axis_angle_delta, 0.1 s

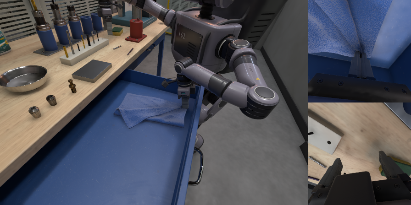R 486 -364 960, 0 0 -100, 0 -100 0, 94. L 274 253 773, -17 15 -97, -67 -74 0, 4. Camera 676 666 1260, -36 -66 -66, -90 43 6

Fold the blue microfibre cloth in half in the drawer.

right position: 0.0 0.0 0.0
left position: -0.2 -0.2 0.0; rotation: -0.38 0.22 0.90 0.1; gripper: 0.0
